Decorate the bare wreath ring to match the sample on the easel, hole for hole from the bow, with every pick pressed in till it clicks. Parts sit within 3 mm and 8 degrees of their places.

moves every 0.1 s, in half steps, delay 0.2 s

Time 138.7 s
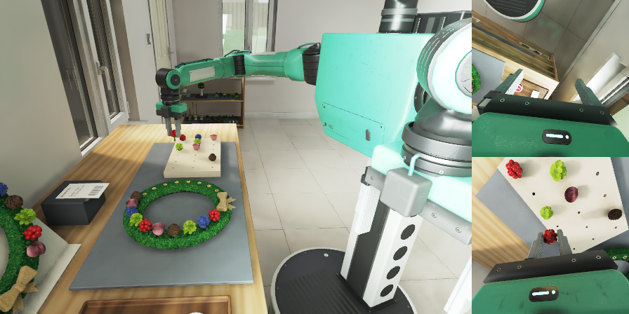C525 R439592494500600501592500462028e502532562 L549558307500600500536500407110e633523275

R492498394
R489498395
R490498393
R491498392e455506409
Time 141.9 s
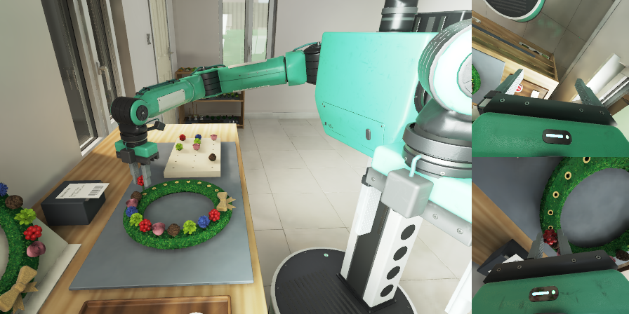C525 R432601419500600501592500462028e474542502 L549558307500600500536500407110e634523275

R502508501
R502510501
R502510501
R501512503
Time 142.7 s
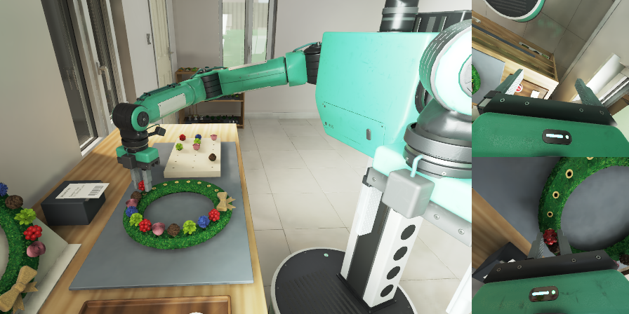C525 R432605419501600500593500462028e475544502 L549558307500600500536500407110e634523275

R500508504
R500508504
R500506504
R500506504
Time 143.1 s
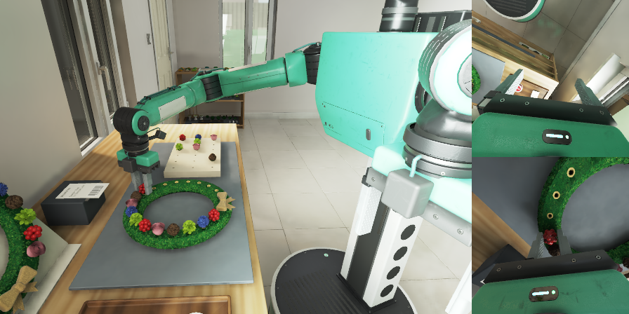C525 R432608419500600500593500462028e475545502 L549558307500600500536500407110e634523275

hold
hold
R500500504
R500496504
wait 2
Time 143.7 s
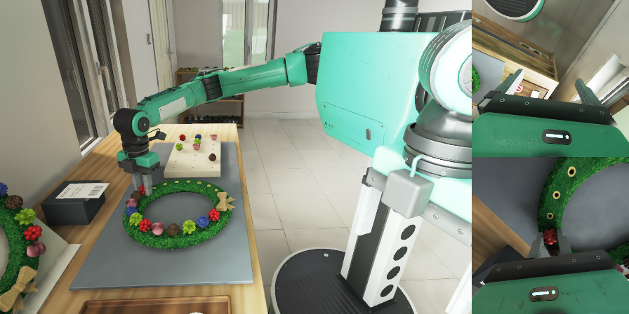C525 R432608419500600500593500462028e475545502 L549559307500600500536500407110e634523275

hold
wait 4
R502494501
hold
R502494501
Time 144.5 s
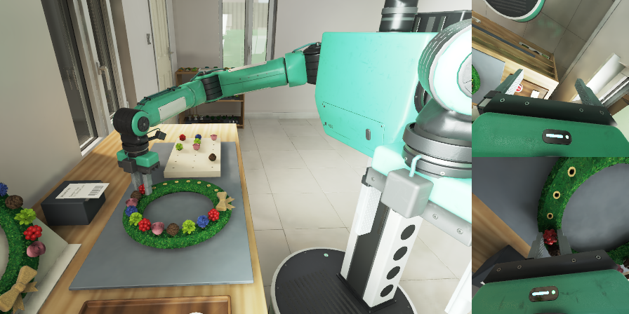C525 R432608420500600500592500462028e475545502 L549558307500600500536500407110e634523275

hold
hold
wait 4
R502498501500500500515
R502498501500500500511
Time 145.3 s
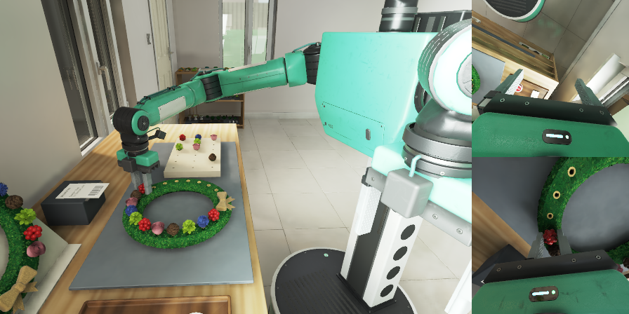C525 R432607419500600501592500462028e475545502 L549558307500600500536500407110e634523275

hold
hold
hold
hold
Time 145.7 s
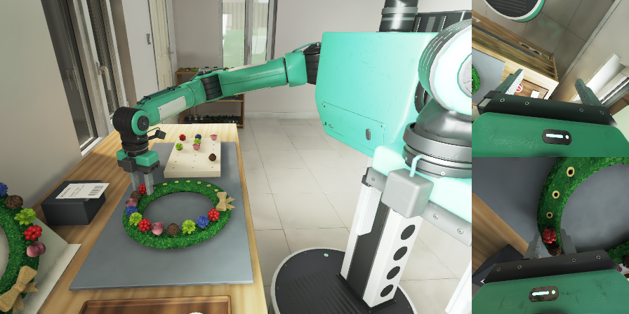C525 R432607419501600501593500462039e475545502 L549558307500600500536500407110e634523275

R501488503
R501476503
R501462503500502500500
R502456508
R504456524500504500500
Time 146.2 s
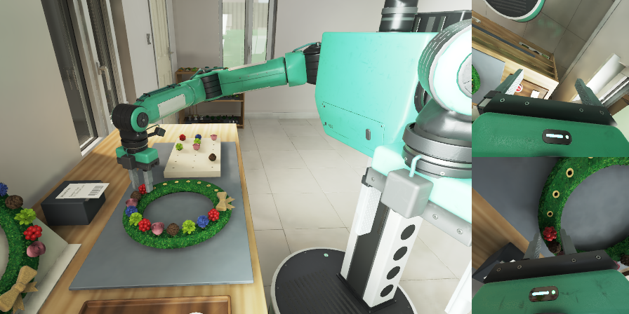C525 R431603419500600501592500461039e474543502 L549558307500600500536500407110e634523275

R505460545500506500500e502478539
R509472569500506500500e507482561
R513484583500508500500e515490575
R514494595500510500500
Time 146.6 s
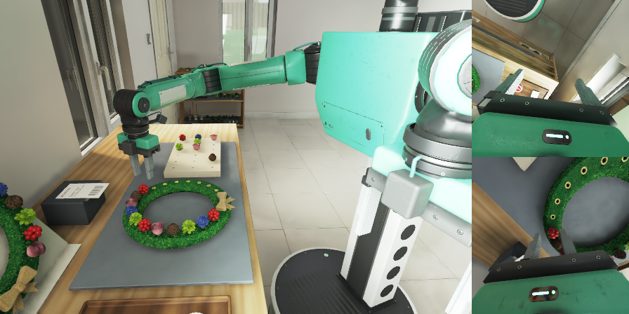C525 R432595428500600501591500458039e475539511 L549558307500600500536500407110e634523275

R514496600500510500500
R515500605500508500500
R514498607500508500500
R511498608500510500500
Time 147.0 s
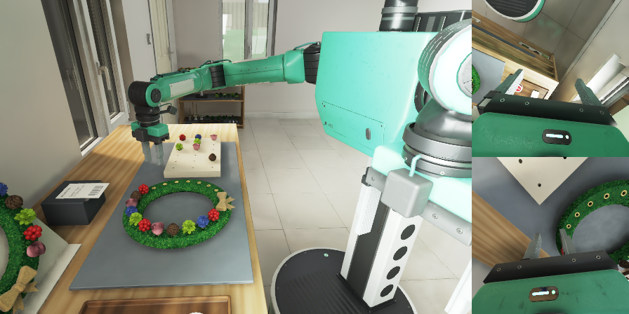C525 R435595445500600501588501453039e479539525 L549558307500600500536500407110e634523275

R513500606501510498500e542486577
R513500606501510498500
R513498606500510500500
R512500603500510500500
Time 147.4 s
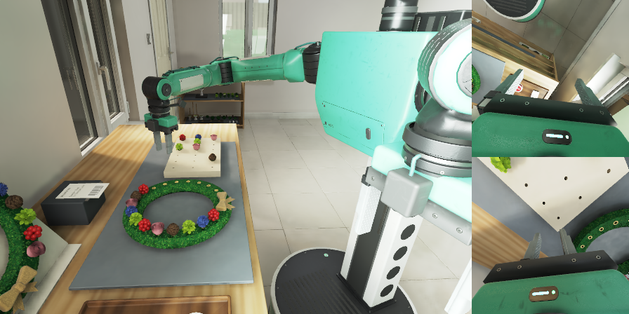C525 R437595468500600501585500447039e488537543 L549558307500600500536500407110e634522275

R511498601500510500500
R512500596501508498500
R511504589501508498500
R511518575500508500500
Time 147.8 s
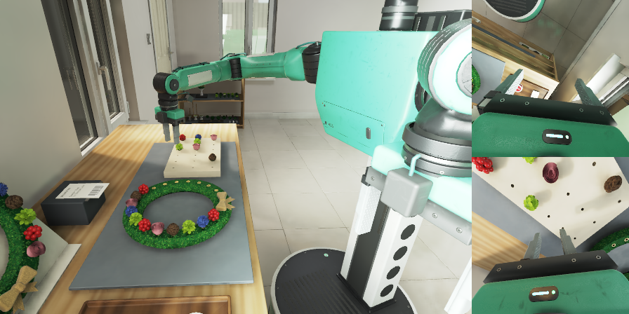C525 R440595489500600501581500441039e499534558 L549558307500600500536500407110e634522275

R510532560500508500500
R507542535
R503548514500502500500
R501542503
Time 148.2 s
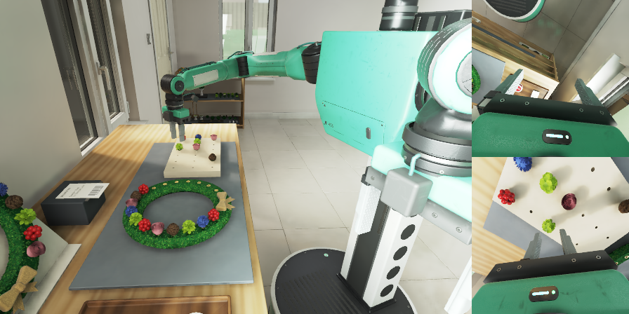C525 R442600504500600501577500437039e508533567 L549558307500600500536500407110e634522275

R502532501
R502522501
R503514499
R501506498
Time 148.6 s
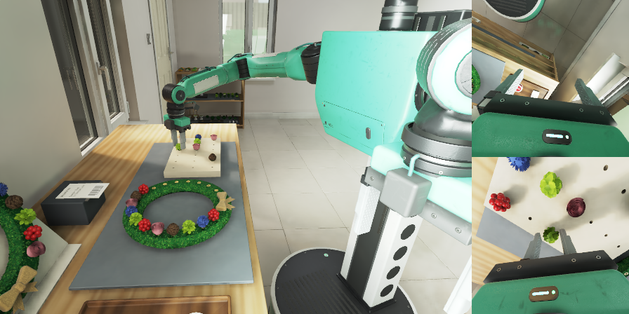C525 R442608504501600500577500436039e509535567 L549558307500600500536500407110e634522275

hold
R502498501
hold
hold
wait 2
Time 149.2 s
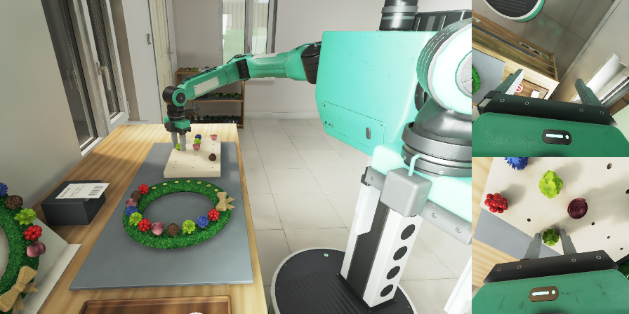C525 R442610504500600500577500436039e508536567 L549558307500600500536500407110e634522275

hold
R501498498
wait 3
R503498499500500500461
hold
hold
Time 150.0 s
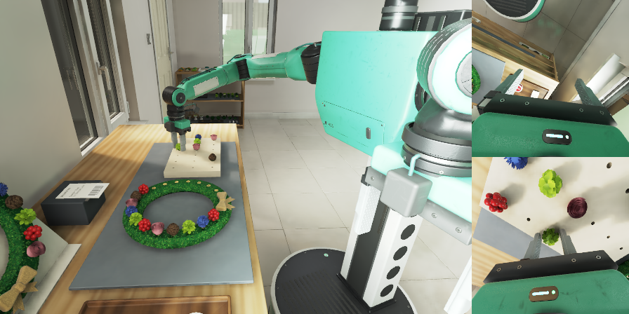C525 R442610504500600501577500436036e508536567 L549558307500600500536500407110e634522275

R502498501
Re497494498
hold
hold
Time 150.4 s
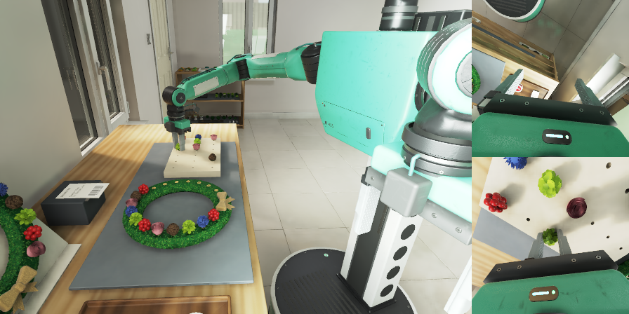C525 R442610504500600501577500436027e508536567 L549558307500600500536500407110e634522275

hold
hold
R502490501
R503480502
R503468502
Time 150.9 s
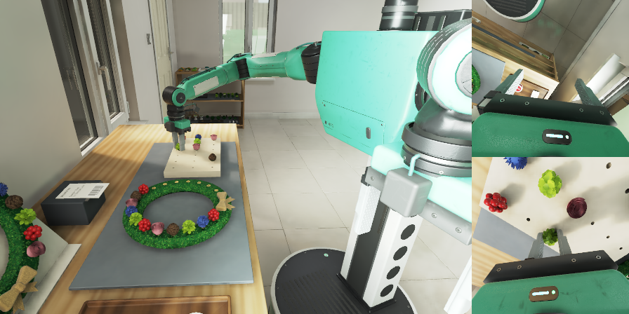C525 R442609504500600501577500436027e508535567 L549558307500600500536500407110e634522275

R503458499
R502446497
R501440487
R498444461
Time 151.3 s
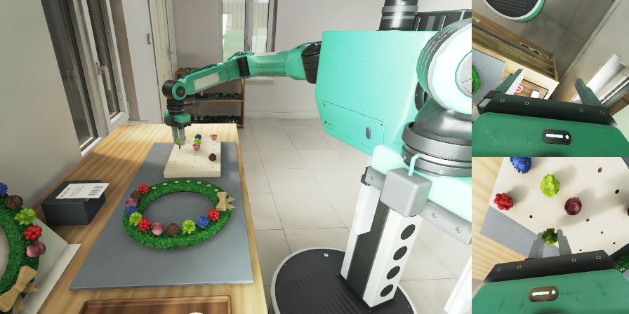C525 R442601504500600500577500436027e509533568 L549558307500600500536500407110e634522275

R495456431
R495474408
R495488394e440510437
R498496389e438510429
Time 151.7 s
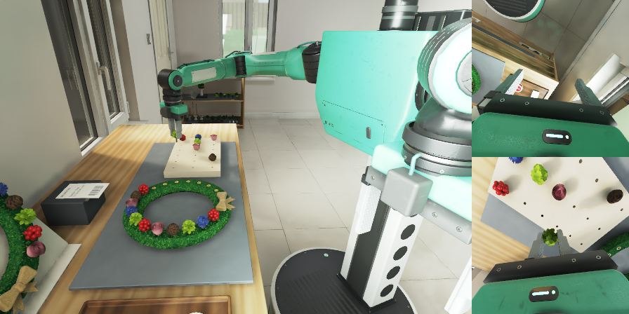C525 R441592491500600501577500436027e502533561 L549558307500600500536500407110e634522275

R498496391e442512427
R497500393e445516424
R496502392e449516419
R496504392e452514414
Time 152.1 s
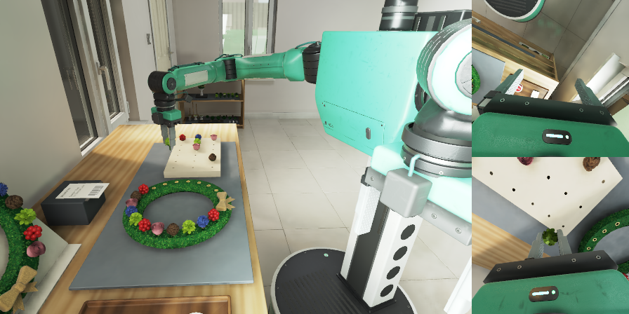C525 R440592471501600501577500436027e493535551 L549558307500600500536500407110e634522275

R496500395e455510412
R497498402e462508416
R497498409
R499502422
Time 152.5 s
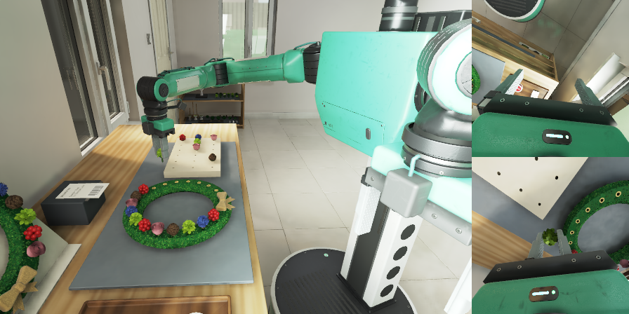C525 R439593448501600501577500436027e482537533 L549558307500600500536500407110e634523275

R498510433
R499518448
R497524463
R498526480
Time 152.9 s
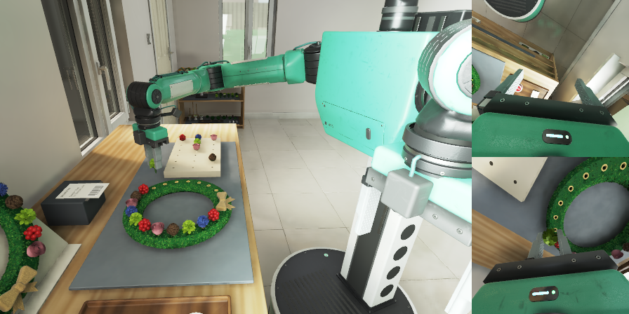C525 R438594432501600501577500436027e477539518 L549558307500600500536500407110e634522275

R501524494
R502514501
hold
hold
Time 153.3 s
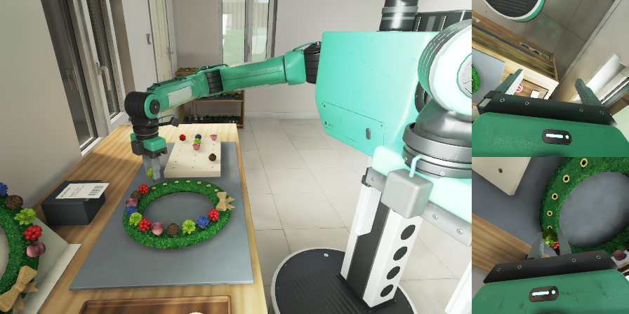C525 R437599428501600501577500436027e476542513 L549558307500600500536500407110e634522275

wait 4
R502498504
hold
R501500503
hold
